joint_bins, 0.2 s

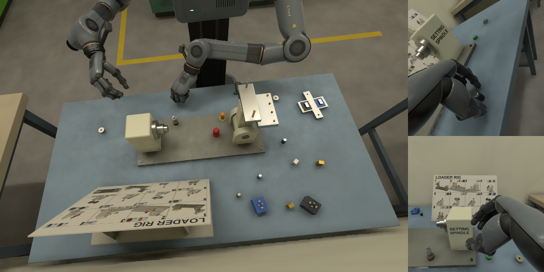R joints -42 37 40 129 -91 47 -173, 398 -352 193, 40 54 -74, 91 -33 26, 29, tips 17 24 124, 26 69 125, 6 70 125, -13 40 66. L joints 49 23 -90 120 10 -71 69, 336 -163 18, 2 -5 -100, -70 71 -5, 20, tips 17 -21 124, 26 -72 125, 6 -43 75, -13 -41 66. Torso joints 574. Base. Camera 851 -77 752, -40 -1 -92, 10 99 -5

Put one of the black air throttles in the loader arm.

128 128 128 128 128 128 128 77 128 128 128 128 128 128 128 128 128 128 128 128 128 128 128 128 128 128 128 33 128 124 128 128 131 128 128 128 128 128 128 128 128 128 128 128
